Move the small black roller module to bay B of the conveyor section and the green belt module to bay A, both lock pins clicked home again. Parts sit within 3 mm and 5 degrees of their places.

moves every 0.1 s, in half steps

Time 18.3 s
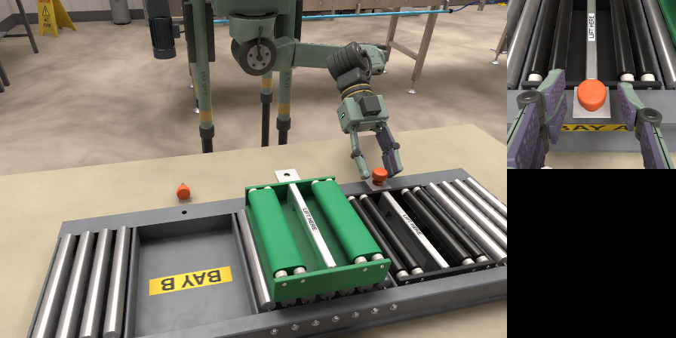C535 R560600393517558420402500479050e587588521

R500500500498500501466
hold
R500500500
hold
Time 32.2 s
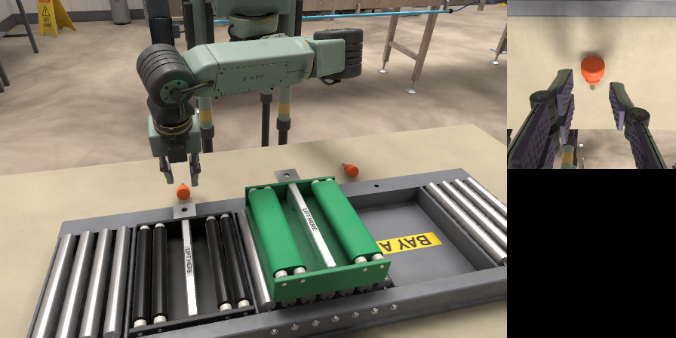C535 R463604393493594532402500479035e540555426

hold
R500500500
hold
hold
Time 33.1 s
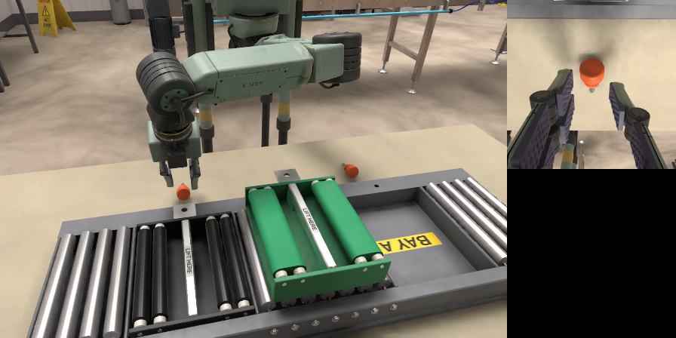C535 R463606393493594534402500479035e540556426

R500522500500500500515
R499542498
R499544498
R500532500
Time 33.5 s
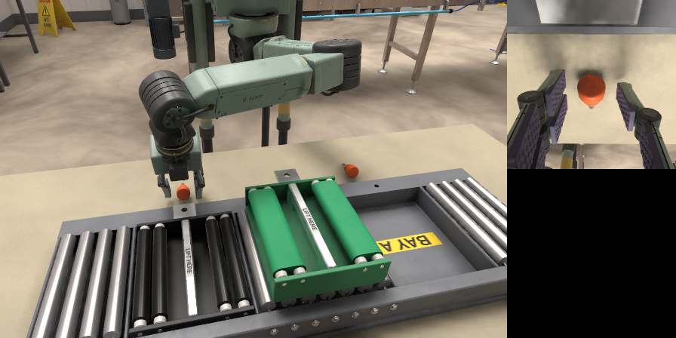C535 R463613393493593535402500479050e540559425

R501516502
R500506500
hold
hold
R500500500500498500466
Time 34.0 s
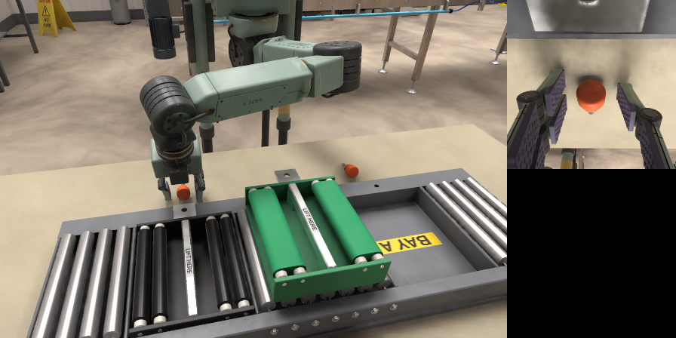C535 R463615393493594534402500479050e541561425

hold
hold
hold
hold
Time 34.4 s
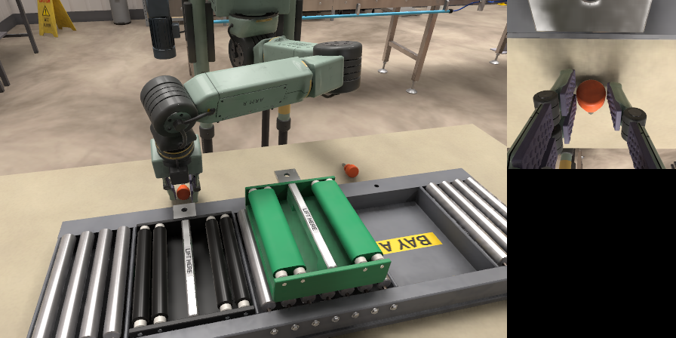C535 R463615393492594534402500478030e541561425

hold
hold
hold
R500496500498500501500
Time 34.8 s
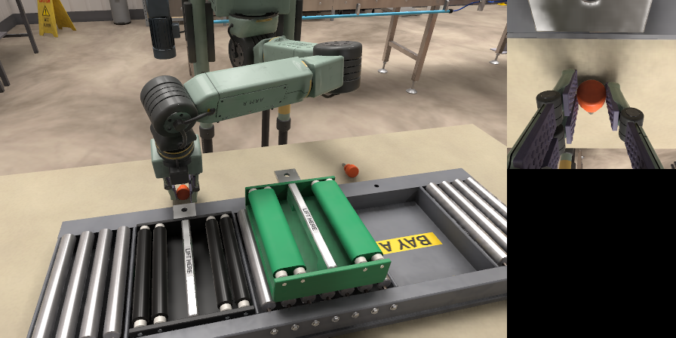C535 R463615393492594534402500478026e541561425

R500480500493500499500
R502464499487500498500
R502454499477502494500
R501454497469502493500e507442521
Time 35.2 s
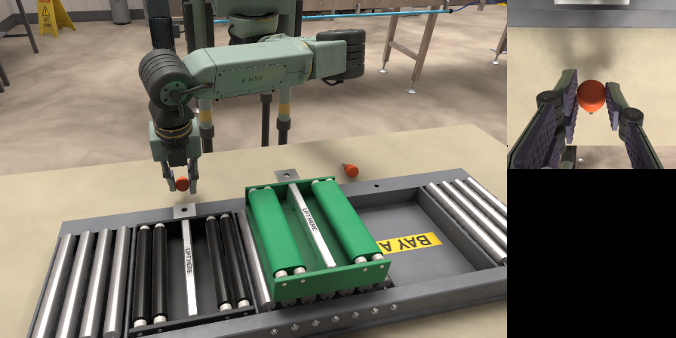C535 R463607393495597522402500479026e542555427

R498454496467500493500
R500456496467500493500
R502460495465500494500e510468519
R503462492465500494500e511488512
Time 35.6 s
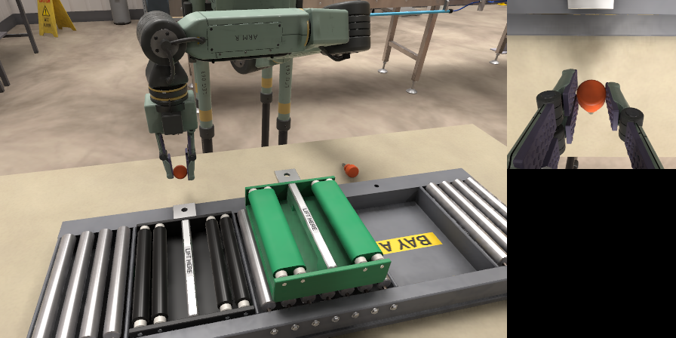C535 R463598392500600497402500479026e544544432

R501466488464500492500e510500506
R503470485464500492500e506502503
R504474482465500494500e506492508
R505476479465500494500e507482512
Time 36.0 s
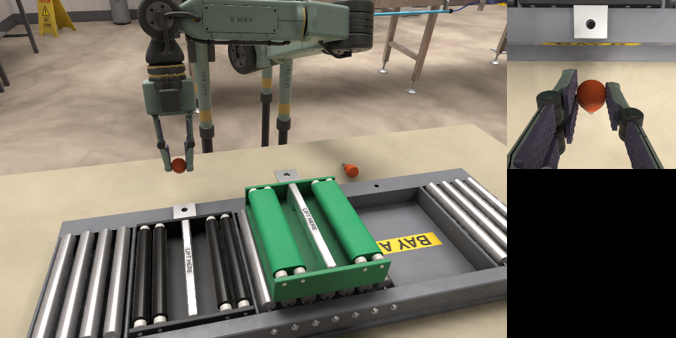C535 R464592389506596471402500479026e546544434

R504480478464500492500e504490507
R505484475464500492500e504506500
R506488472462500493500e503504501
R507490469464500492500e502494504
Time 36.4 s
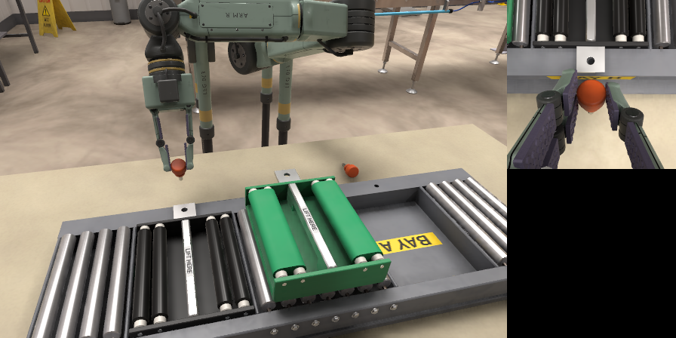C535 R465589383511584447402500479026e546543435

R507492467464500492500e502504499
R507494467464500492500e503520492
R507496467462500493500e502514495
R506496468465500494500e499500498
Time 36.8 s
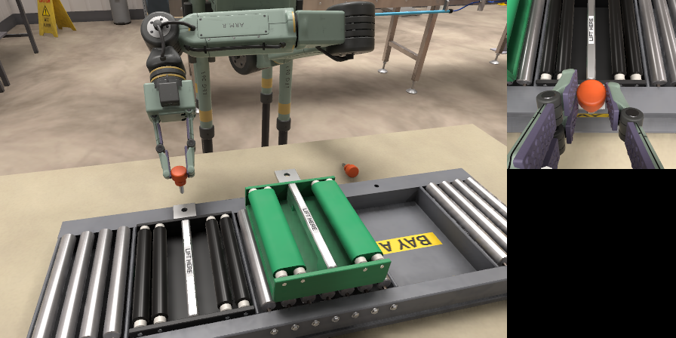C535 R467588377515569429402500479026e547545434

R506510477473500496500
R503522485482500496500
R501518493
hold
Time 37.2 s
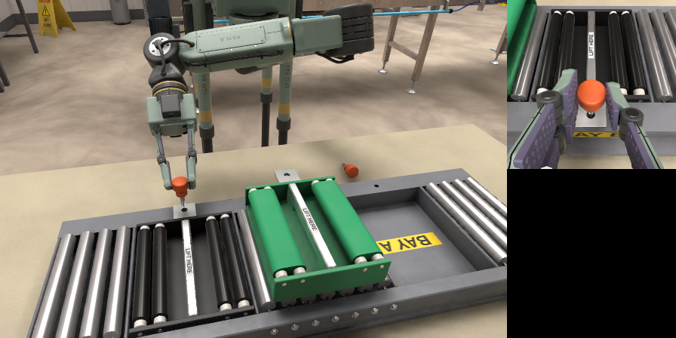C535 R467591373518557420402500479026e546545433

R500500500
hold
R500502500
R500510500498500501500
R500518500
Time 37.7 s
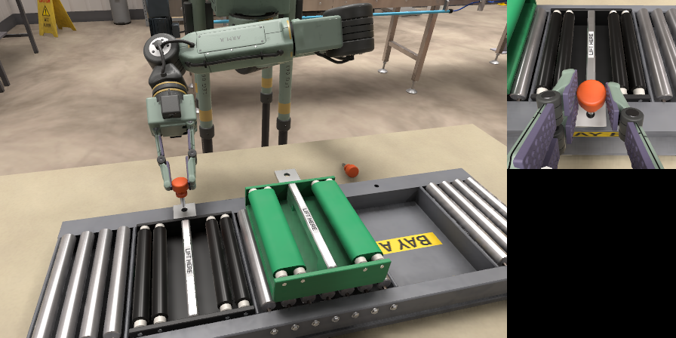C535 R468591373517557420402500479026e546546433

R500522500
R501524502
R500528500
R500532500
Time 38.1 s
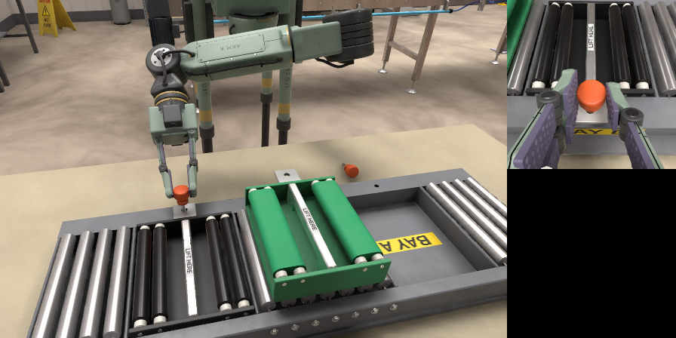C535 R468596373517557419402499479026e546548432

R500534500
R500536500
R500532500
R500516500
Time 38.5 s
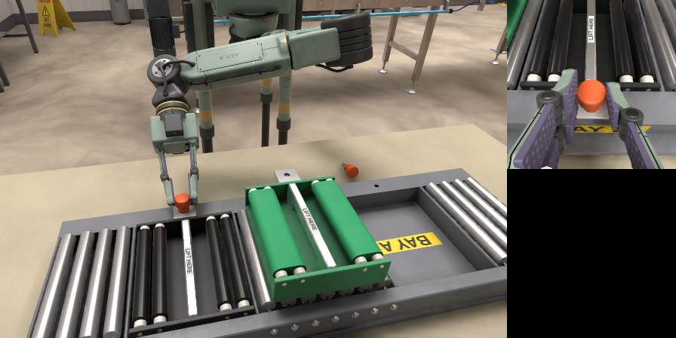C535 R468600373517555418402499479026e545549431

R500506500
R500498500
R501496502
hold
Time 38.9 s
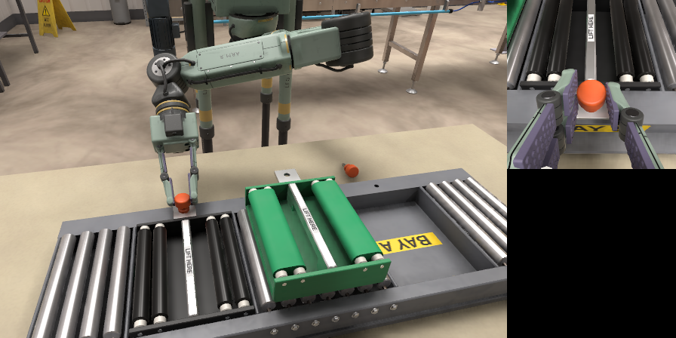C535 R468600373517557420402500479026e546549432

hold
R499496503499500498510
R499496503499500498508
hold
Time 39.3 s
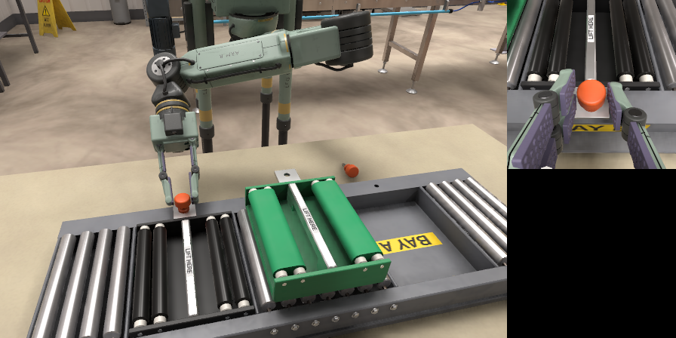C535 R467599373517557419402500479034e545549431

R500498500
R500486500505500502500
R500462500513500502500e509492509
R506440499522500504500e515486515
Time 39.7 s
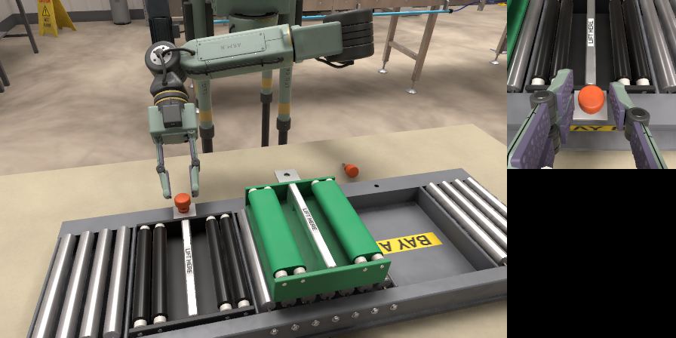C535 R468594373517562423402500479035e546548432

R516428496531500507500e518480522
R534434491533500507500e526488525
R554456483536500508500
R574478473538500507500
